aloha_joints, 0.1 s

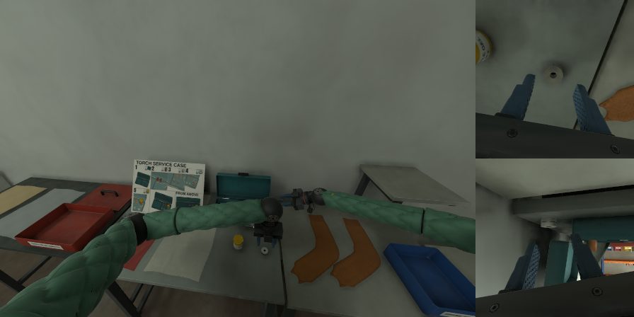R joints 62 61 -87 95 -41 26 -90, 819 -290 54, 39 78 -48, -92 34 -21, 42. L joints 60 16 -83 111 61 -98 81, 562 -147 63, 1 0 -100, -17 -98 0, 50. Torso joints 752. Camera 155 -10 717, 87 -4 -49, -5 -100 0
[1.046, 0.276, -1.448, 1.943, 1.070, -1.713, 1.421, 0.46, 1.080, 1.061, -1.517, 1.654, -0.720, 0.446, -1.575, 0.38, 0.752]

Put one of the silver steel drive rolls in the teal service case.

[1.046, 0.276, -1.448, 1.943, 1.071, -1.713, 1.420, 0.46, 1.003, 1.037, -1.439, 1.617, -0.598, 0.457, -1.585, 0.38, 0.752]
